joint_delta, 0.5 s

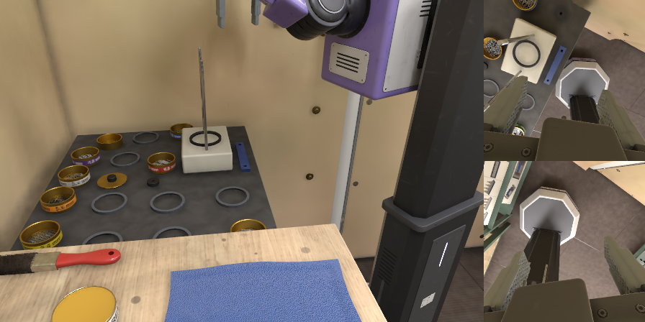R joints 155 31 56 136 -23 -74 77, 290 -80 1126, 0 0 -100, 34 -94 0, 94. L joints 152 53 45 121 -33 -93 73, 427 213 1163, 10 -2 -99, -12 -99 1, 88. Torso joints 824. Base. Camera -528 729 1339, 76 -42 -49, -48 -88 -1

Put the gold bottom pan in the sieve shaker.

R499499500500499501500500 L430623416443275573459500 B500500500
